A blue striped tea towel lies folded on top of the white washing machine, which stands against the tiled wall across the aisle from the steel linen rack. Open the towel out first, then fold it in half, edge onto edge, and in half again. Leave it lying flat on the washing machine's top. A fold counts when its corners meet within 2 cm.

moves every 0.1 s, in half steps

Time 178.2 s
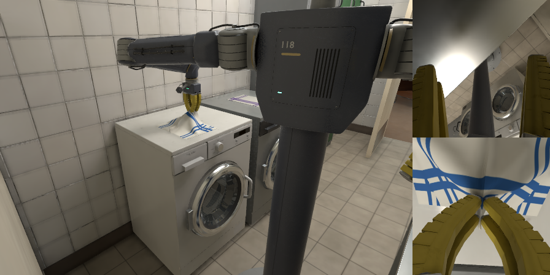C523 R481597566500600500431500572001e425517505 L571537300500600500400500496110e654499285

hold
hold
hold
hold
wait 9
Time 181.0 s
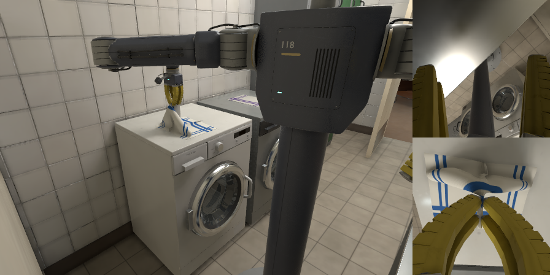C523 R458581544499600501431499572001e414515470 L571537300500600500400500496110e654499285

R429506431
R431522435
R433540438
R437552441
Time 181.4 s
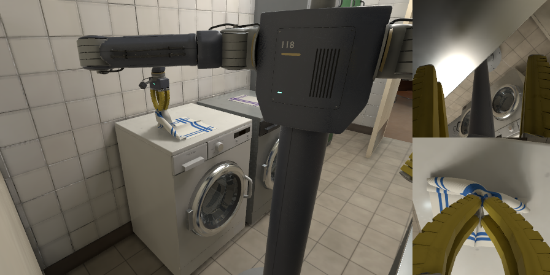C523 R444586530499600500431499572001e413514450 L571537300500600500400500496110e654499285

R443564444
R448570448e508528442
R454572456
R460568462
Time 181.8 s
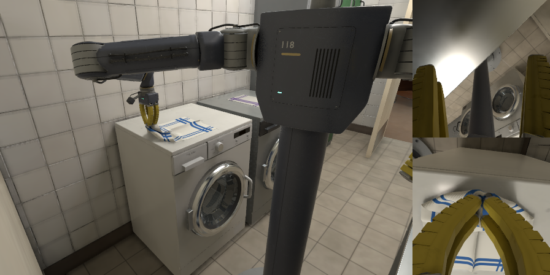C523 R432600519500600500431500572001e414519437 L571537300500600500400500496110e654499285

R469558471
R477548478
R487532489
R492520493
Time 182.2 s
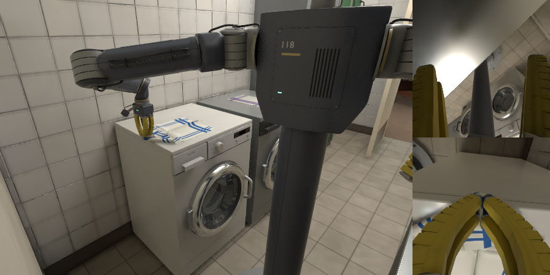C523 R427611514499600500431500572001e416524433 L571537300500600500400500496110e654499285

hold
hold
hold
hold
hold
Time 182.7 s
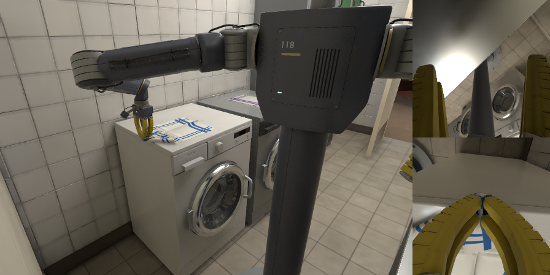C523 R427612513499600500431499572001e416524433 L571537300500600500400500496110e654499285

hold
hold
R500500500500500500540
hold
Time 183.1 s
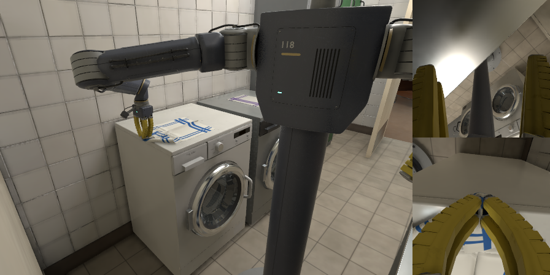C523 R427612513499600500431499572001e416524433 L571537300500600500400500496110e654499285

hold
hold
hold
hold
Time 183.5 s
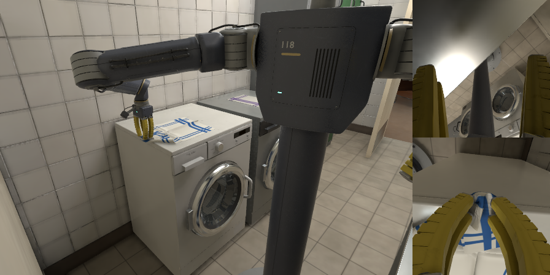C523 R427612513499600500431499572029e416524433 L571537300500600500400500496110e654499285

hold
hold
hold
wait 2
R501492502
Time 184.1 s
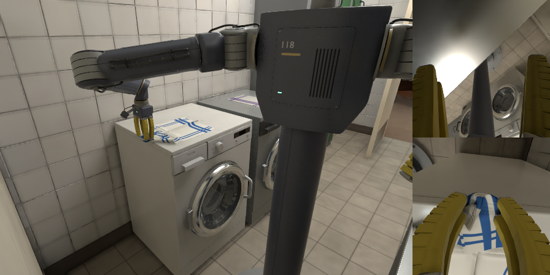C523 R427612513499600500431499572041e416524433 L571537300500600500400500496110e654499285

R503480501
R511466508499500498500
R518458517
R536460538
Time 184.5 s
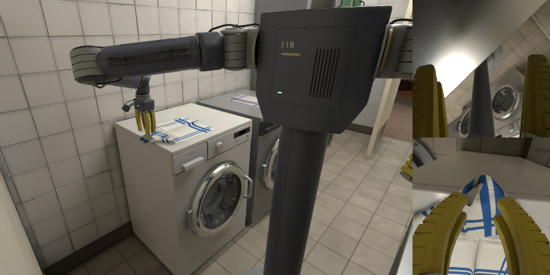C523 R430604516500600500431500572041e415521434 L571537300500600500400500496110e654499285

R556470554
R570480567
R577488572
R579490576
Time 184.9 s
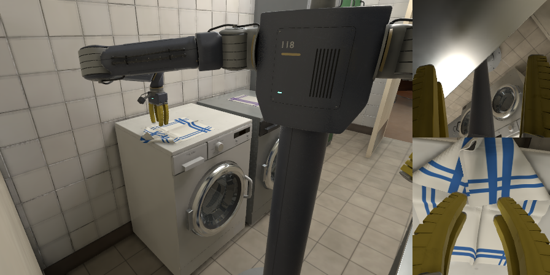C523 R445600531500600500431500572041e413521450 L571537300500600500400500496110e654499285

R579490576
R579490576
R578492574
R579494576
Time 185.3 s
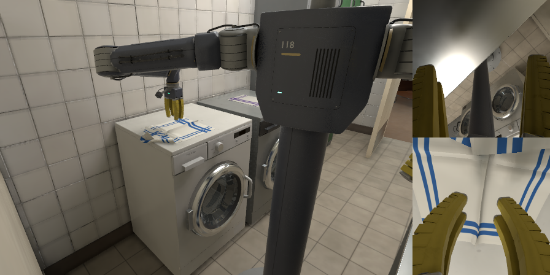C523 R461598547500600499431500572041e415522473 L571537300500600500400500496110e654499285

R579500576
R577506572
R571512569
R556514554
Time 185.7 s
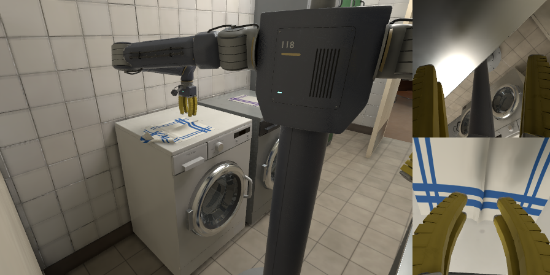C523 R477600562500600499431500572041e422520497 L571537300500600500400500496110e654499285

R538510538
R522504520
hold
hold
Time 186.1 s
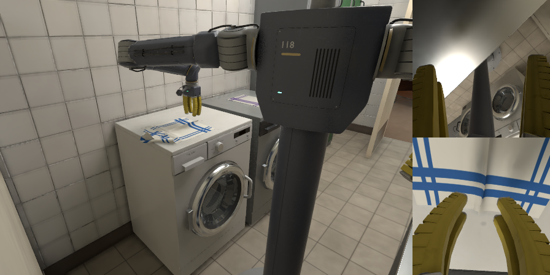C523 R481601566500600499430500572041e425519505 L571537300500600500400500496110e654499285

hold
hold
R501512502502500499491
R505524504502502499500
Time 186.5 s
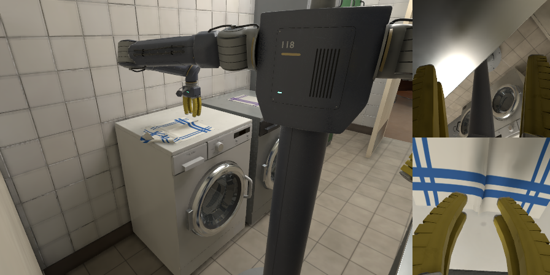C523 R481603566500600500431500572041e425519505 L571537300500600500400500496110e654499285

R508536507500504500500
R508542507500504500500
R506542506
R505538504502502499500
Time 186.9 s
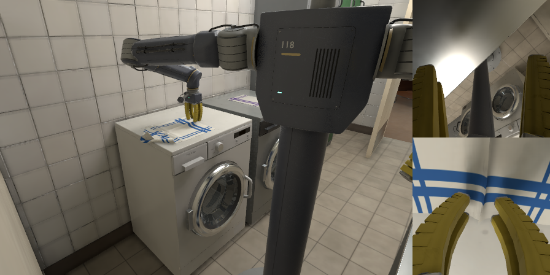C523 R483611568500600500432500574033e428518510 L571537300500600500400500496110e654499285

R504530503
R500522500
R500514500500500500500
R500510500
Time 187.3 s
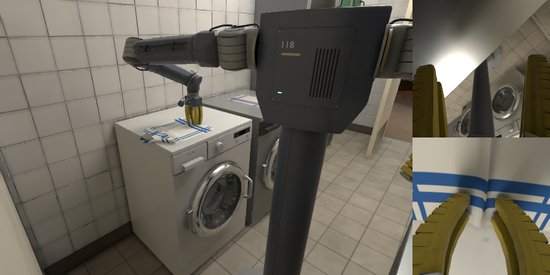C523 R483616568500600500433500574033e429517512 L571537300500600500400500496110e654499285

hold
hold
hold
R499502498500500500540
R499502498500500500540
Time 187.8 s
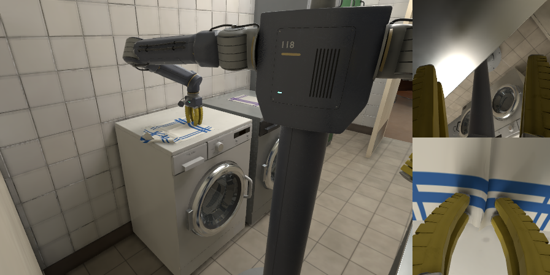C523 R483616568500600501433500574033e429517512 L571537300500600500400500496110e654499285

R500502500500500500540
R500502500500500500540
R499504498500500500540
R499504498500500500540
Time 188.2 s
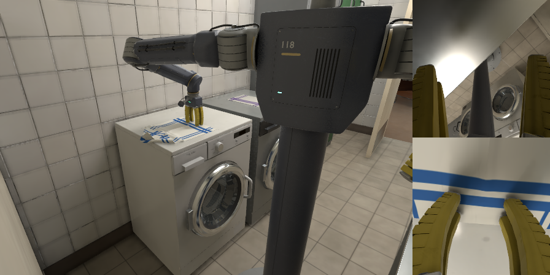C523 R483616568501600501433500574065e429517512 L571537300500600500400500496110e654499285

R499504498500500500540
R499504498500500500536
hold
hold
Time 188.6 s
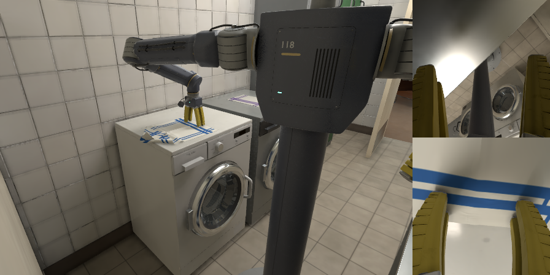C523 R483616568501600501433500574095e429517512 L571537300500600500400500496110e654499285

R500500500
hold
hold
R500504500
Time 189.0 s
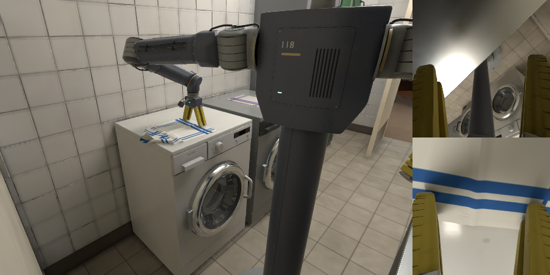C523 R483616568501600501433500574110e429517512 L571537300500600500400500496110e654499285

R500508500
R500510500
R498510501
R498512501
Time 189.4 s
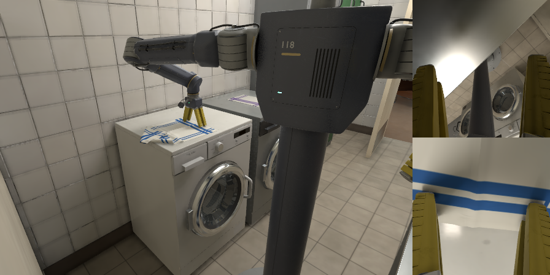C523 R483617568501600501433500574110e430517513 L571537300500600500400500496110e654499285

hold
hold
hold
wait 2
R497512499
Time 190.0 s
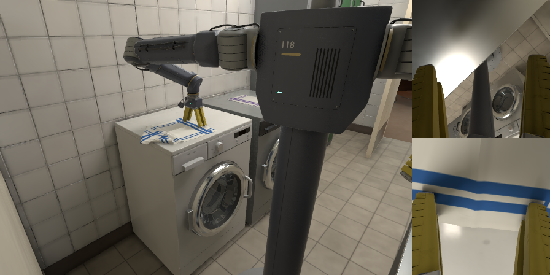C523 R483617568501600501433500574110e430517513 L571537300500600500400500496110e654499285

R492510493
R483508484
R468506469500498500500
R453506455
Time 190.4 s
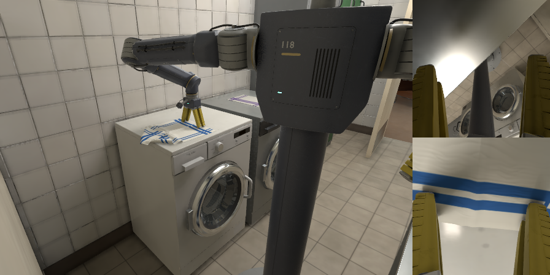C523 R480617565501600501433500574110e427518509 L571537300500600500400500496110e654499285

R440506441
R428506432498498501500
R423506428
R422508426
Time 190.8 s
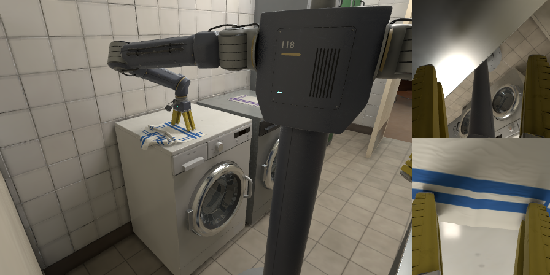C523 R468617554500600500432500573110e419520490 L571537300500600500400500496110e654499285

R422508426500498500500
R422506426
R424506425498498501500
R426506428499498503500
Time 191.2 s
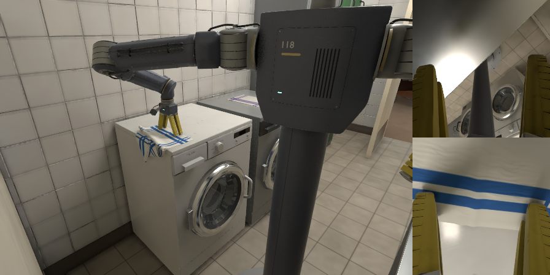C523 R453617539501600500431500573110e414519469 L571537300500600500400500496110e654499285

R436506439
R450506452500498500500
R473506474
R496506497
